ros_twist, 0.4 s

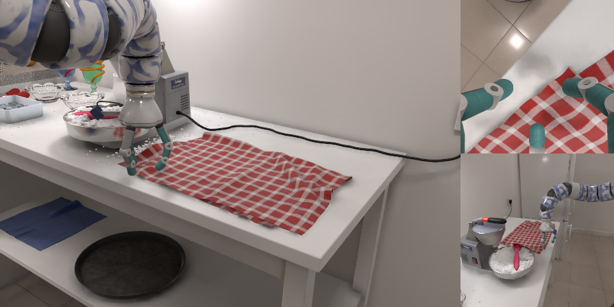R 486 -254 36, -6 -3 -100, 97 22 -7, 58, tips 0 -36 147, 33 19 147, -32 18 147. Camera -137 -893 406, 78 51 -36, 56 -83 3

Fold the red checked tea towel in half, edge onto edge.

twist: {linear: {x: -0.007, y: 0.021, z: -0.020}, angular: {x: 0.00, y: 0.00, z: -0.14}}
gripper: {position: 0.034}
thumb: {thumb_x: 0.000, thumb_y: 0.015, thumb_z: -0.003}
index: {index_x: -0.017, index_y: -0.009, index_z: -0.004}
middle: {middle_x: 0.016, middle_y: -0.010, middle_z: -0.004}
